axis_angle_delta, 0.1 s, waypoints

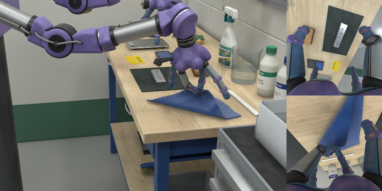R 833 -295 977, 27 16 -95, 63 72 30, 1, tips 0 -7 179, 116 0 177, 1 13 179, -116 0 177. L 736 47 1086, 0 0 -100, -34 -94 0, 195, tips 0 110 179, 110 0 179, 0 -110 179, -110 0 179. Camera 634 -1605 1494, 1 92 -38, 100 0 1

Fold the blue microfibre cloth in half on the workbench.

right position: 2.3 0.6 0.9; rotation: 0.54 -0.53 -0.65 4.9; gripper: 0.0; thumb: 0.0 2.1 -1.4; index: 0.0 0.0 0.0; middle: -0.1 -3.1 -2.0; ring: 0.0 0.0 0.0
left position: 0.0 0.0 0.0; rotation: -0.96 0.10 -0.25 0.1
